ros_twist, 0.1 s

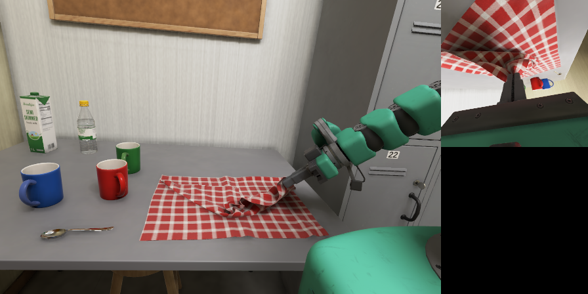R 457 63 100, 28 66 -70, -93 37 -1, 2. Camera -80 302 362, 95 -9 -31, -7 -99 8

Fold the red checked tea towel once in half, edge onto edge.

twist: {linear: {x: -0.033, y: -0.036, z: -0.023}, angular: {x: 0.23, y: -0.08, z: 0.32}}
gripper: {position: 0.000}
